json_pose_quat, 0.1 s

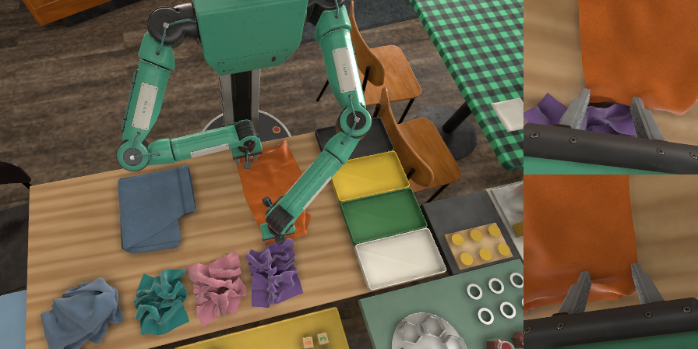R 341 -70 31, 0 1 -100, 0 -100 -1, 56. L 663 -41 33, 0 0 -100, 1 100 0, 56. Base. Camera 953 -209 1293, -39 13 -91, 25 97 3
{"right": {"position": [0.341, -0.070, 0.031], "rotation": [0.003, -1.000, 0.002, 0.001], "gripper": 0.056}, "left": {"position": [0.663, -0.041, 0.033], "rotation": [0.001, 0.003, 1.000, -0.002], "gripper": 0.056}, "base": [0.000, 0.000, 0.000]}

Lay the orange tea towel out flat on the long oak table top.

{"right": {"position": [0.341, -0.070, 0.029]}, "left": {"position": [0.663, -0.042, 0.029]}}
